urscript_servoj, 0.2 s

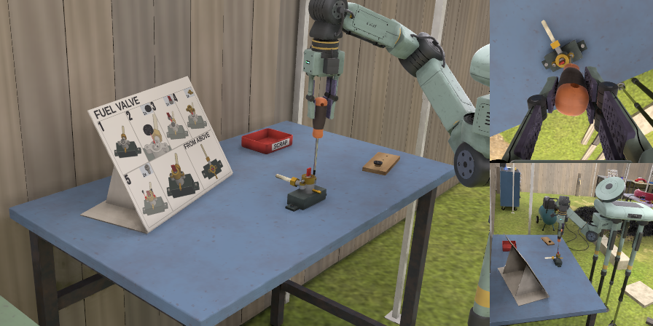R joints 27 121 -62 99 -53 108 105, 560 222 239, 0 0 -100, -34 -94 0, 32. Torso joints 585. Base. Camera -384 1311 631, 70 -63 -35, -66 -75 3
servoj([0.4787, 2.1095, -1.0827, 1.7324, -0.9270, 1.8901, 1.8411])
rq_move(187)
set_torso([0.585])
set_base([0.000, 0.000, 0.0000])

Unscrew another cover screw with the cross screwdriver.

servoj([0.4824, 2.1074, -1.0865, 1.7408, -0.9279, 1.8825, 1.8496])
rq_move(255)
